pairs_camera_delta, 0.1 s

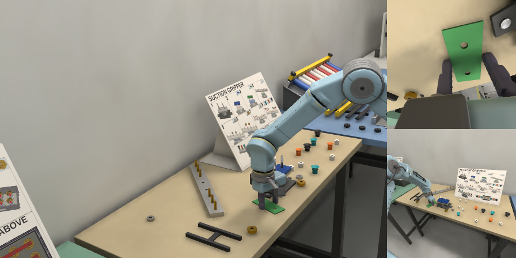R 212 231 1395, 5 94 34, 81 -23 53, 46. Base. Camera 715, -5 -94 -34

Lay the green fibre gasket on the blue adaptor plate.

position x=+1 y=+0 z=-1 grip=-40
